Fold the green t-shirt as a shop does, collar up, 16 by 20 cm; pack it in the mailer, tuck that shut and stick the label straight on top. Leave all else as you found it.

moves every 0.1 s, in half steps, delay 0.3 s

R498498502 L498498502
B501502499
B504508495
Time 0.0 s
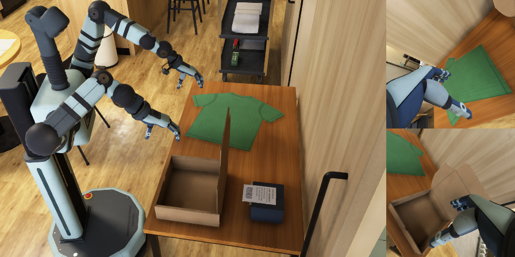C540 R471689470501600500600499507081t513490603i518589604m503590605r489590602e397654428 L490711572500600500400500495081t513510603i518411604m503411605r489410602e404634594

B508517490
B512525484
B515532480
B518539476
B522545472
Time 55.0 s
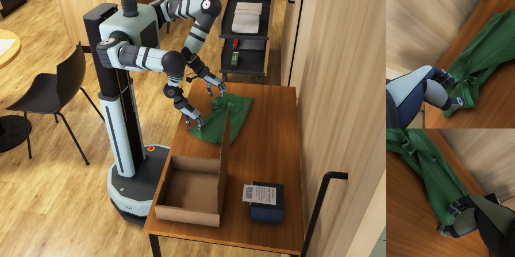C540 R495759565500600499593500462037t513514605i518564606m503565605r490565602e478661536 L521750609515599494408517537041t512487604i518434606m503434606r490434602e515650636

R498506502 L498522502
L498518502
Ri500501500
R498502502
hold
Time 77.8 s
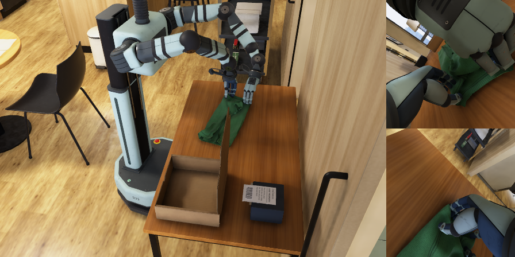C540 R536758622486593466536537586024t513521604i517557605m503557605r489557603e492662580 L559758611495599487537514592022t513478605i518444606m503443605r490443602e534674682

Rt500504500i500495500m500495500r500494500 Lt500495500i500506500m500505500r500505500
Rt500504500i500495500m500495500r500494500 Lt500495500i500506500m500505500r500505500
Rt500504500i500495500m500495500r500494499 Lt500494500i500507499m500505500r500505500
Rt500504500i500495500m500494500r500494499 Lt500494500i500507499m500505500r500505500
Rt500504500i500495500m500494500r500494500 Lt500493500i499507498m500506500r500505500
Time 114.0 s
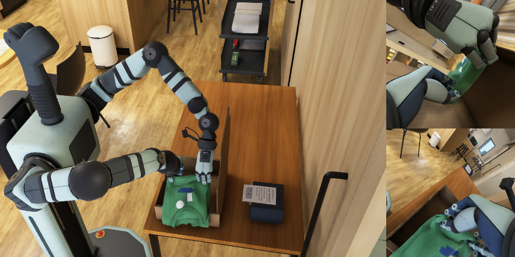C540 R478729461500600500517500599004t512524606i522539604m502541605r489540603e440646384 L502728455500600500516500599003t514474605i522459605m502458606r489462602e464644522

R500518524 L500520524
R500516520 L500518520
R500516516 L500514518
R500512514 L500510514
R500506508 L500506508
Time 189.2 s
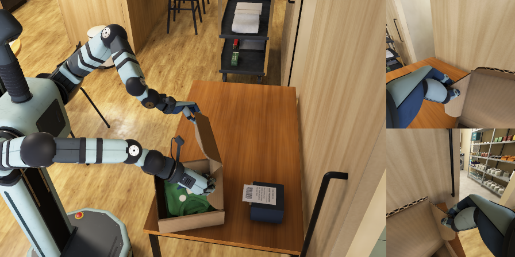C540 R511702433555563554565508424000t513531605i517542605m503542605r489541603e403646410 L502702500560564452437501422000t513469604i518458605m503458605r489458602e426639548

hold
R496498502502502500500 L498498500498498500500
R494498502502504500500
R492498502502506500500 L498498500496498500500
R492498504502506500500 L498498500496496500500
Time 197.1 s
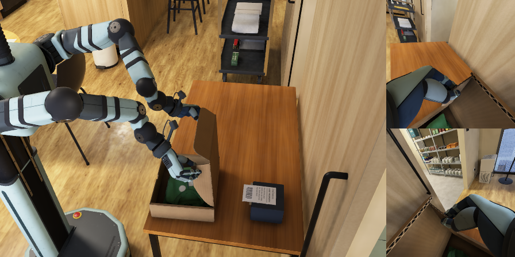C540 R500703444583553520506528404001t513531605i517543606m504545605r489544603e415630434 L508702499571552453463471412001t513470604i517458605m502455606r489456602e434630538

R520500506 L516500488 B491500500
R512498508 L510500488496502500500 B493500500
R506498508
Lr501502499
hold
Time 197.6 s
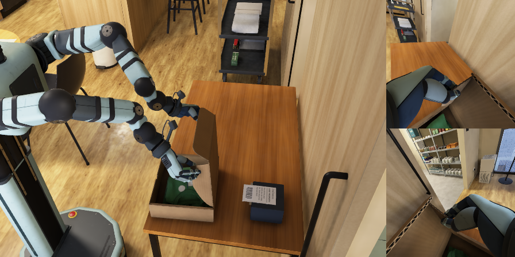C540 R500702444583553521506528404001t513531605i517543606m504545605r489544603e409633437 L507702500571552453463471412000t513470604i517458605m502455606r489456602e428632537

hold
hold
R496500510 L492502492
R492502512504496494500m500492496 L488502492496502496500
R488502512504496492500 L486504492496502494500
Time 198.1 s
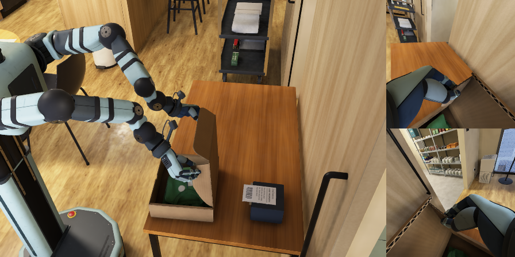C540 R500702444582553521506528404001t513531605i517543606m504545605r489544603e408633437 L507702499571552453463471412000t513470604i517458605m502455606r490456602e427633537

R486502510504496494500 L484504492496504494500
R486504512504496492500 L482504492494502494500
R486504512504496490500 L480504492494502494500
R484506510504496492500 L480506492496502494500
R484506510504496492500 L480506492496502492500
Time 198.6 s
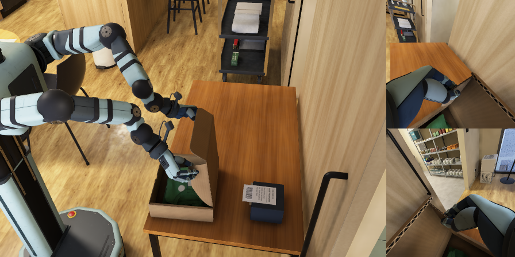C540 R498703444584550521507528404001t513531605i517543606m503545605r489544603e408633436 L505702500573549453462473412000t513470604i517458605m502455606r490456602e427633537

R482508510502496490500 L478508492494502492500
R480508510502496488500 L478510492494502492500
R482510510504494488500 L478510492496502490500
R484510510504494488500 L478510492496502490500
R484512512502496490500 L480512492494502490500t503485495i500505498r500501500
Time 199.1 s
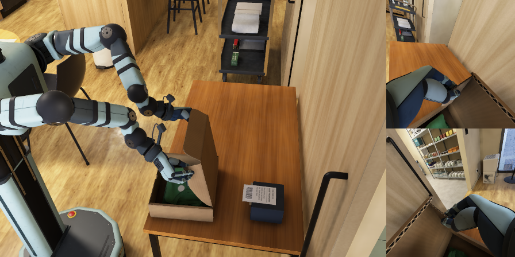C540 R494704444588543521510526404001t513531605i517543606m503545605r489544603e408633435 L501704500577543453461474412001t513470604i517458605m502455606r490456602e427634537

R484512512502496488500 L480514492494504490500
R484514512502496488500 L480516492496504490500
R486516512502496488500 L482518492496502490500
R486518510502496488500 L482518492494502488500
R488520510504496488500t501515495r501495497 L482520492494504488500
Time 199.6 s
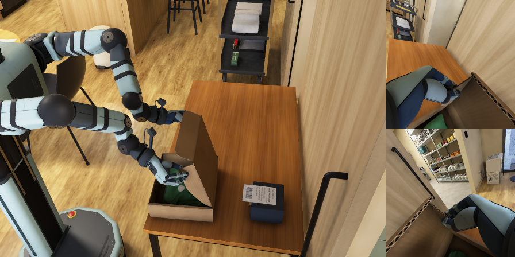C540 R489706445592534521513523404001t513531605i517544606m503545605r489544603e409636435 L497706501582534453459477412001t513470604i517458605m502455606r489455602e428638536

R488520510502496488500 L484522492496504488500
R488520512502496486500 L486520492496504488500
R486520512502496486500 L484520492496504490500
R486520512502496488500 L482520492496504490500
R486520510502496488500m501491495r501496498 L482520492496504488500
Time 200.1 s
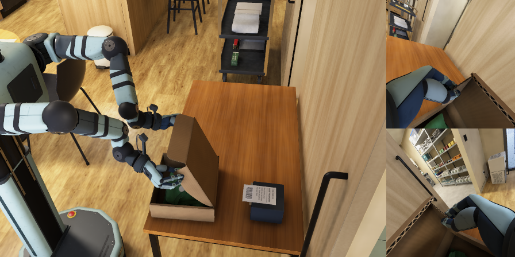C540 R486710445595524521516520403001t513531605i517544606m503545605r489544602e410643436 L493709501585523453457481412001t513470604i518458605m502455606r489455602e428645534

R488522510502496488500 L484522492496504488500
R490522512500496488500 L486522492496502488500
R490518512500496488500 L486520490496504490500
R492512510 L488512490
hold
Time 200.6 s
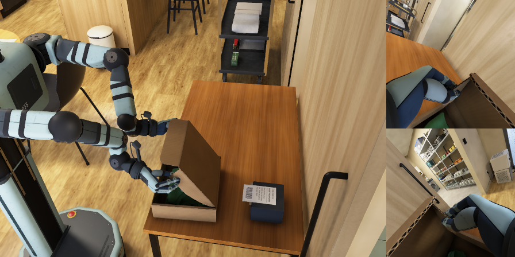C540 R482715446597512521518517403001t513531604i517544606m503545605r490544602e410652437 L490714502587512453455484412001t513470604i518458605m501455606r489455602e428655532

Ri499490496r500497499 L492502492498504500500
hold
hold
hold
Lt502485495i499506498r500503499e502498514
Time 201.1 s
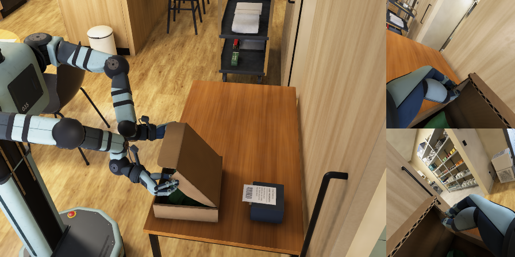C540 R481717446598507520519516403002t512531604i517544606m503546605r490544602e410657437 L489716502588507453454486412001t513470604i518458605m501454606r489455603e427661531

Le507504534
Le507504540
L494502494498504502500e505502542
Le505496538
Le501494532
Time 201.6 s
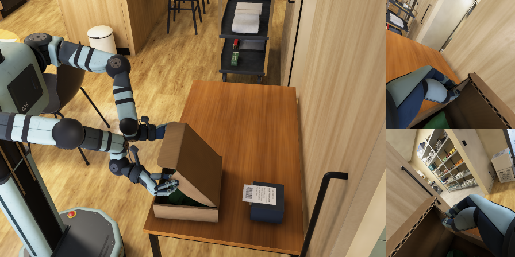C540 R481717446598507520519516403001t512531604i517544606m503546605r489544602e410657437 L489716502588507453454486412001t512469604i517457606m501454606r489455603e427663535

Lm503512494e500492526
L494502494e500490522
Re498494494 L494500494e500490512
Re496498474 Lm500510495e500490502
Re495504460
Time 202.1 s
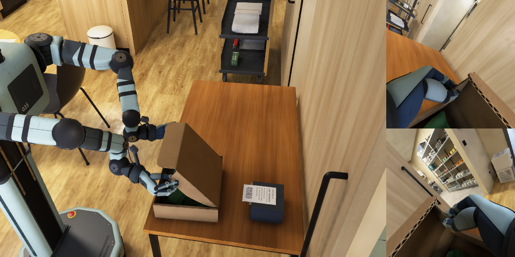C540 R481717446598507520519516403001t512531604i517544606m503545605r489544602e410657437 L489716501588507453454485413001t513469604i517457606m503454606r489454603e428665547

R496500508e493504460
Re493502464
Re493500470 Lt502486495m500511494
R492506510500496496500 L492506494498502498500
R490512510500496492500 L488514494498502492500
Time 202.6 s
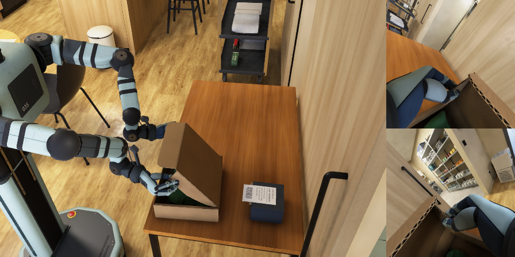C540 R482717446598507520519516403001t512531604i517544606m503545605r489544602e408659429 L489716502588507452453485413001t513469604i517457606m504454606r489454603e428664550

R490518510500494490500 L486520494498504490500
R490518510500496490500 L488520494496504492500
R492518510500496490500 L490520492496504492500
R494518510500496492500t504515495r500498499 L490520492498504492500
R494518508500496492500 L490518492498504492500
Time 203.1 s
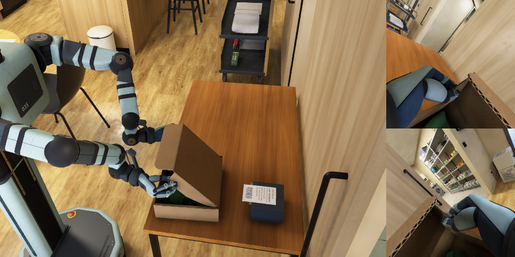C540 R480720446598501520520513403001t512531604i517544606m503545605r489544602e407663426 L487719502588501453453488412001t512469604i517457606m501454606r489455603e428666547

R492518508500496492500 L490518494496504492500
R494516510500496492500 L492516494496504494500
R496516510500496494500 L494516492498504494500
R496514508500496494500 L494514492498506494500
R496512508500496494500 L492512492498506496500
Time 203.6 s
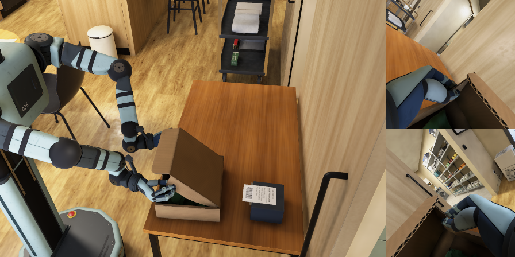C540 R478724447598492520521511403001t513531604i517544606m503545605r489544602e407669430 L485723502588492453453491412001t512469604i517457606m501454606r489454603e426671543

R498498500500500500500 L498498500500500500500
hold
Lm504513493
hold
Lm502511494
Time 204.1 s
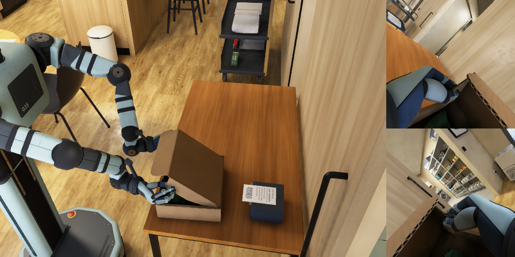C540 R478726446597488519520509402000t513531604i517543606m503545605r489544602e406672432 L485725503588488454454493412001t512469604i517457606m501454606r489454603e425674540

Lm498508496r501504498
R496502504 L496500496
R496504504500498502500 L496502496500502502500
R494506504500498504500 L494506496500502504500
R492508504502498506500 L492508496500502506500
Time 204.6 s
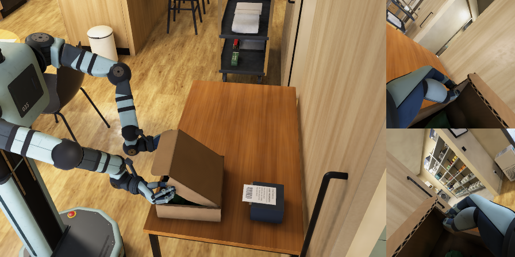C540 R478726446597488519520509403000t513531604i517543606m503545605r489544602e406672432 L485725503588488454453493412000t512469604i517457606m506456605r489455603e425673541

R492510504502496506500 L492510498500504506500
R492510504500496506500 L492512498500504506500t504486495m499510495
R492510506500498506500 L492510496500502506500
R494512504500498506500 L492512496500502506500
R494512504500498506500 L492512496500502506500
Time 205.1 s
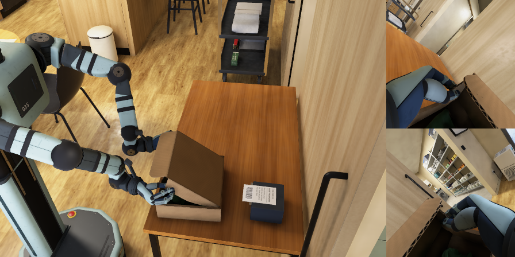C540 R477728446598491520520510403000t512531604i517543606m503544605r489544602e406672432 L484727503588491454453492412000t512469604i517458606m505455606r489454603e425674541

R494510504502498506500t503515495r501499500 L492512496500502508500
R494510504502498506500 L492512498
R494510504500498506500 L492512498500504506500
R494510504500498506500 L492510496500504508500
R496508504 L494508496
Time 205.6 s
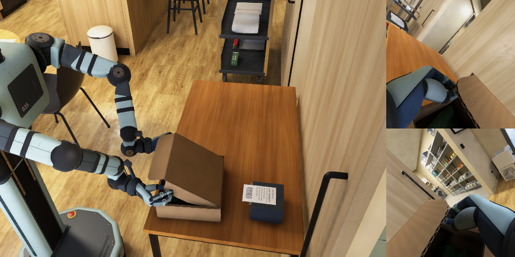C540 R476730447598495519520512403000t512531604i517543606m503544605r489544602e405673431 L483729503589495454454490412000t512469604i517458606m503455606r489455602e425675542

L494506498500502504500
L496502498
R498500504500498502500
hold
hold
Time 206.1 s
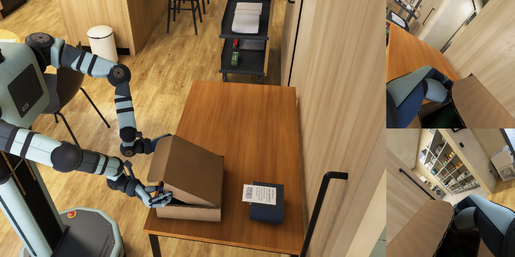C540 R475732447598497519519512403000t512531605i517543606m503544604r490544602e405674431 L483731503589498454454489412000t512469604i517458605m503455606r489455602e425676542

Re504494496
Re500494486
Re500494482
hold
Re498498490
hold
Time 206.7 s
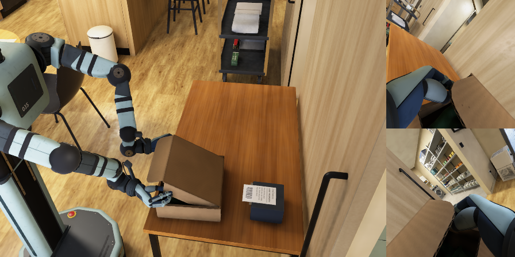C540 R475732447598498519519513403000t512531605i517543606m503544604r490543602e405673429 L483731503589498454454489412000t512469604i517458605m503455606r489455602e425675542

R498500502e496500488
Re496504488
hold
Re494512496 Lt505486495i500505498m501511494r500503499
hold
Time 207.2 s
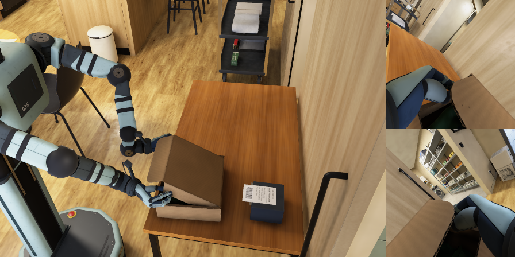C540 R475732447598498519519513403000t512531605i517543606m503544604r490543602e404673426 L483731503589498454454489412000t512469604i517458605m503455606r489455602e425675542

Re492516498
Re490520498 L496500496
Re490524500
Re488528500
Re486532502
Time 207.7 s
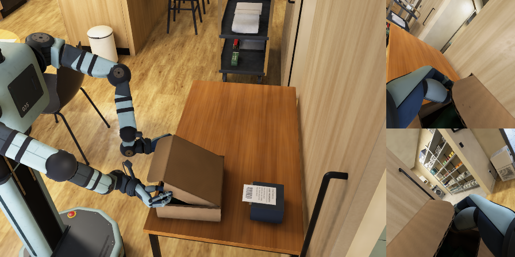C540 R475732447598498519519513403000t513531605i517543606m503544604r490543602e403676425 L483732503589498454454489412000t513470604i518458605m504456606r489455602e425675542

Rt503513496i500493498m501494497e484532500
Rt501505499i500497499m500498499
Rt500499500i499500500m500501500r500501500
Ri499500500
Rt500499500i499500500m500501500r500501500
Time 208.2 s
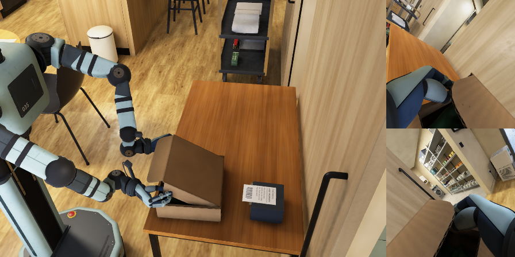C540 R475733447598498519519513403000t513531605i518543606m503544604r490543602e400682425 L483732503589498454454489412000t513470604i518458605m504456606r489455602e425676542

Rt500499500m500501500r500502500
Rt500497500i500502500m500503500r500503500
Rt500493499i500507499m500507499r500508500
Rt500491499i500514498m500510500r500510500
Rt500490500i501514496m500511501r500509500
Rt500489500i501519496m500511501r500508500
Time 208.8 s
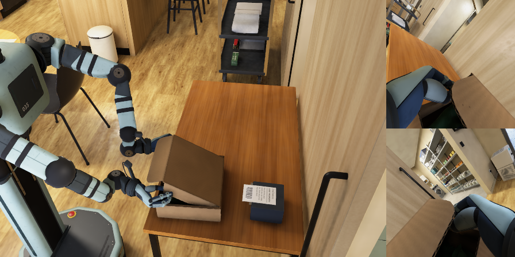C540 R475733447598498520520513403005t513528605i517546606m503546605r490546602e400683425 L483732503589498454454489412000t513470604i518458605m504456606r489455602e425676542

Rt500489500i501512500m500511500r500512500
Rt500489500i500509502m500512500r500517499
Rt500488500i500507502m500512500r500515499
Rt500488500i500508501m500511500r500512500
Rt500491500i500507500m500509500r500507500
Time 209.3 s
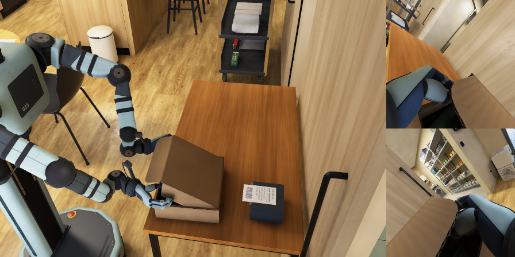C540 R475733447598498520520513403038t512514604i518567603m503562605r490560602e400683425 L482732503589498454454489412000t513470604i518459605m504456606r489455602e425675542

Rt500496500
Ri500502500 Lm500509495r501503499
Rt500501500
hold
R496498502
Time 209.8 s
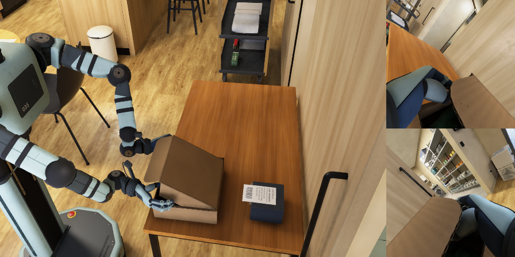C540 R475733447598498520520513403066t512499604i518577605m503578605r490578602e400683425 L482732502588498453453489412000t513470604i518459605m504457605r489455602e425675542

hold
R494498500
R488498502500498502500
R482498504498498502500
R476496502498498502500
R470496505498498502500
R468494503494496504500
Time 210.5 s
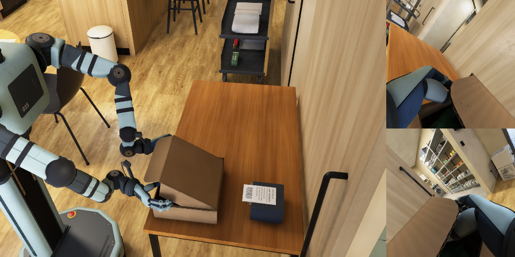C540 R474733447598499521521513403066t512500604i518578605m503578605r490579602e400682425 L482732502588498453453489412000t514470604i518459605m505457605r489456602e425675542

R466494499492494506500
R468494491490492508500
R468492487488488510500
R470490481488488510500
R474490478488488512500
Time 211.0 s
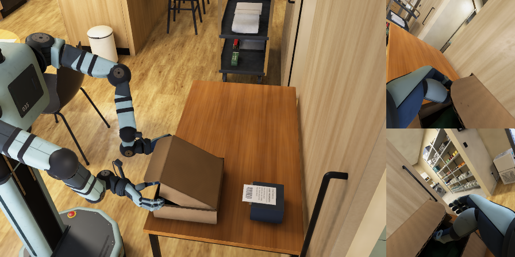C540 R466732447597505525524509403066t512500604i518578605m503578605r490579602e403676427 L482732502588498453453489412000t514470604i518459605m505457605r489456602e425675542

R480488478484486514500
R486482474480484516500 Lt503485495i500503499m499508496r501504498
R488478472478480520500
R487474470478480520500
R490470472480480518500
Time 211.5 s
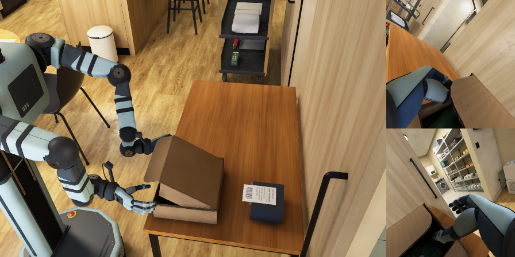C540 R460730442591520535536499407066t512500604i518578605m503578605r490579602e407665426 L482732502588498453453489412000t514470604i518459605m505457605r489456602e425675542

R494470478480480520500
R496470488478480520500
R498468496480480518500
R500466504480480518500
R504464508480482518500
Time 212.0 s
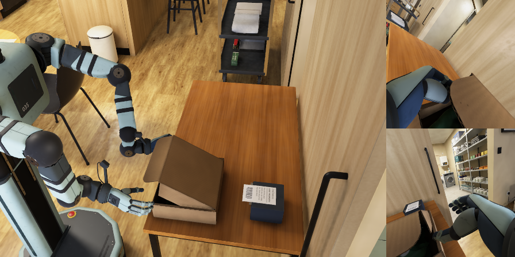C540 R458724435578545544554489416066t512500604i518578605m503578605r490579602e404648413 L482732502588498453453489412000t513471605i518459605m503457606r490456602e425675542

R506464512480482518500 Lt503484495r500502499
R506464514480480518500
R508468516478480520500
R510472518478482520500
R512478520478482518500
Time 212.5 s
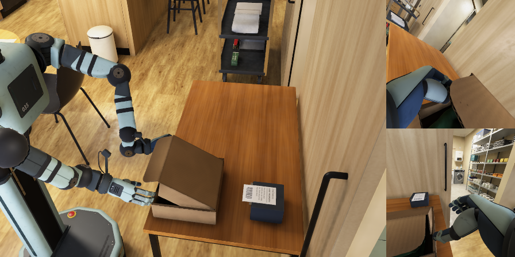C540 R459715437560566546570485430066t512500604i518578605m503578605r490579602e392632398 L482732502588498453453489412000t513470605i518459605m503457606r490456602e425675542

R512486524478482518500e509470530
R515490530478482518500
R517490534478482518500
R519490542478482518500
R519492550480482518500
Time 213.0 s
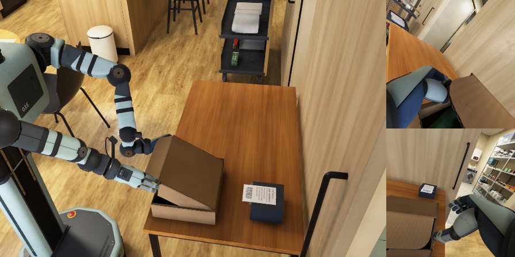C540 R461710442539583540584486447066t512500604i518578605m503578605r490579602e390621402 L482732502588498453453489412000t513470605i518459605m502457606r489456602e425675542

R519494552480482518500
R521494552478482518500
R521494554478482518500
R519496554480480518500
R517502556482482516500
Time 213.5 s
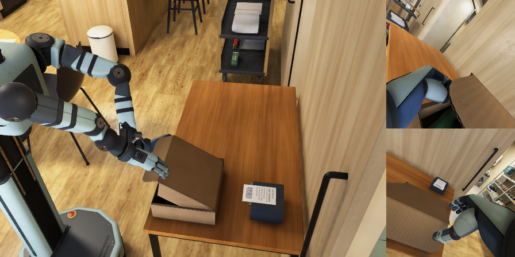C540 R466709454517595527593493464066t512500604i518578605m503578605r490579602e396614417 L482732502588498453453489412000t513470605i518459605m502457606r489456602e425675542

R517508558484486514500
R517516558486488512500
R517522554486488512500e523540558
R511522540488488510500e519540544
R504520524490492508500
